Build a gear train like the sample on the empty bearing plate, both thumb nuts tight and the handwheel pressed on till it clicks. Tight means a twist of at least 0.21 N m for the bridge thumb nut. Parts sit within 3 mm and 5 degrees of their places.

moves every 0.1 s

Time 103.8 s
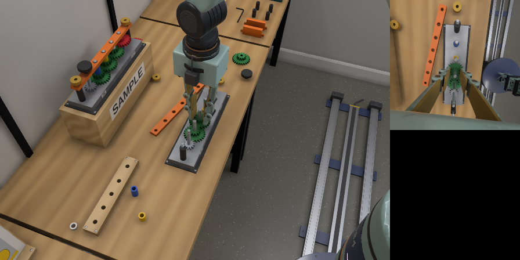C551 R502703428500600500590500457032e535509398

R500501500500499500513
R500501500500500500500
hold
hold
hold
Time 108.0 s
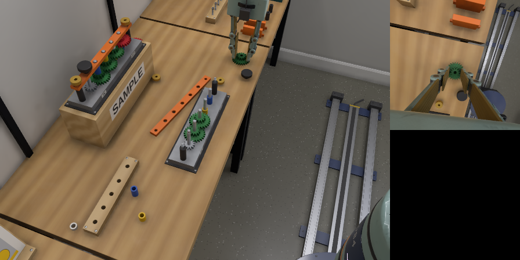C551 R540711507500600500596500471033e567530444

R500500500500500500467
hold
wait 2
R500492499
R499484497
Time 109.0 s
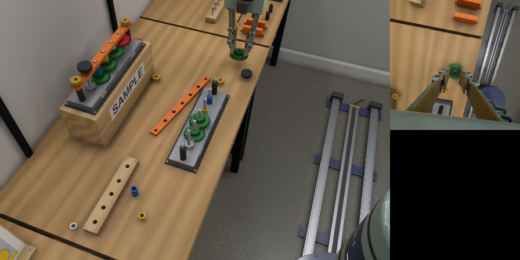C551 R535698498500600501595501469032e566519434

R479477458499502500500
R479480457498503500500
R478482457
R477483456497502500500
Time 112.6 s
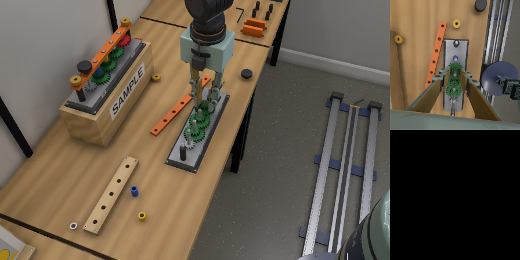C551 R506701438500600500590500457032e541509404

R500500500500500500513
hold
hold
hold
hold
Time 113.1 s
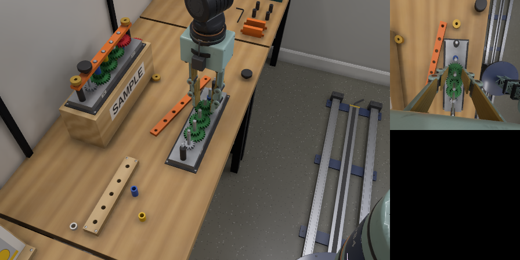C551 R506701438500600500590500457046e541509404

R500491500
R500482501
R500474506500503500500
R498475515499506500503
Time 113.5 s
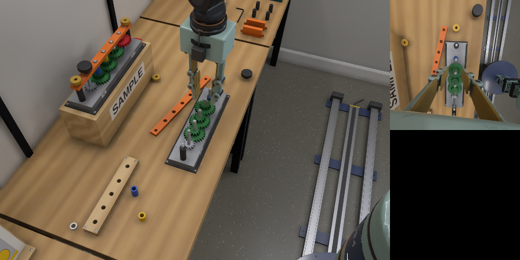C551 R506692440499600500589501454046e544504401

R492481530498510501500
R485490543497513501500
R477499550497513501500
R472503550498512501500
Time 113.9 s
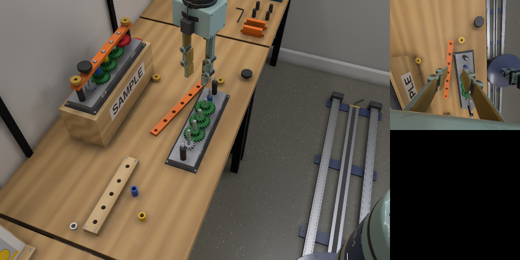C551 R499688458498600496579499439049e546507407

R469504548499510502500
R467506548500509502500
R466507547501508502500
R465508546501507502500
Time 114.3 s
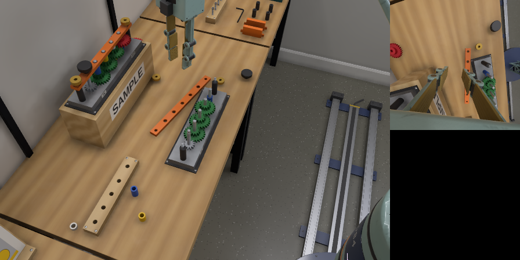C551 R486690476497600494572498430049e541520418

R465508546501507503500
R464508546501507503500
R464510545502507503500
R463511545502506503500
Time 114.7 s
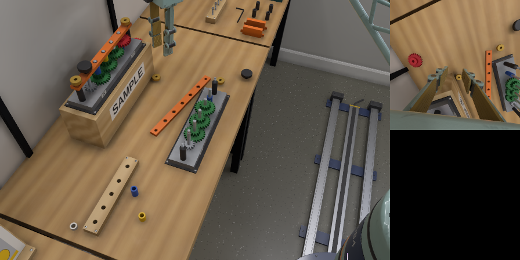C551 R470693497495600493563497423049e534536429

R463511545502506503500
R462512545502506503500
R463513543502505503500
R463514542502505503500
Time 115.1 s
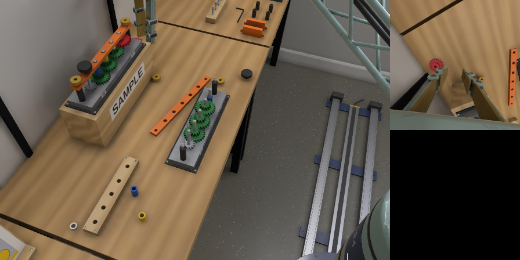C551 R454697515494600493557497418049e527557438

R467516538502504503500
R471518533502504503500
R480517523
R488516513
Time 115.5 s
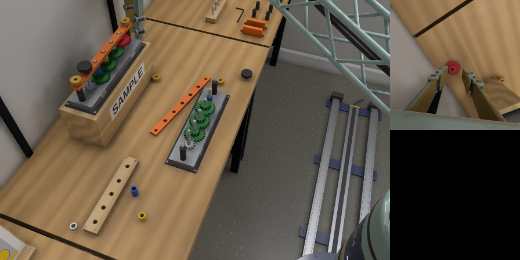C551 R444703526493599493554498416049e521582445

R494509506502501502500
hold
hold
hold
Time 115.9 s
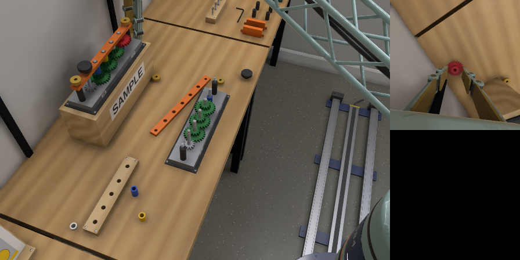C551 R443705528491599494553499415049e521584446

R500507500
R500512500
R500514500
R500510500
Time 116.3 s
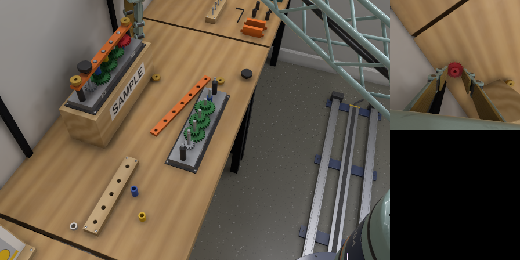C551 R443709528491599494553500415049e520586446

R500506500
hold
hold
R500499500500500500460
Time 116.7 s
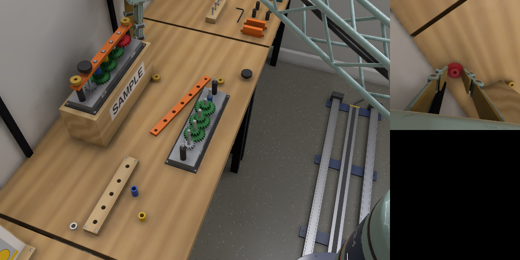C551 R443710528491599494553500415049e520586446

R500500500500500500460
R500500500500500500460
hold
R500500500500500500461
